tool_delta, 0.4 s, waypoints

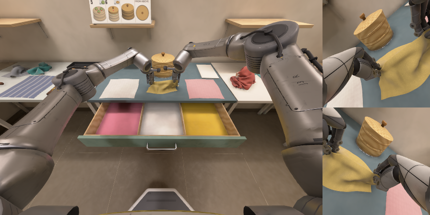R 99 439 679, 0 100 3, 6 -3 100, 0, tips 20 55 126, 26 67 137, 7 63 136, -11 62 131. L -75 456 699, 0 100 3, -7 3 -100, 0, tips 18 -47 134, 28 -59 137, 6 -58 136, -11 -52 131. Base. Head 0 46. Camera 1305, 0 72 69, 100 0 0

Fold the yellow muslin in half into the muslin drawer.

R499503488500500501500t502507496i499495499m500498499r500500500 L499501475500500500500t504469484i493522490m500510495r500500500 B500500500
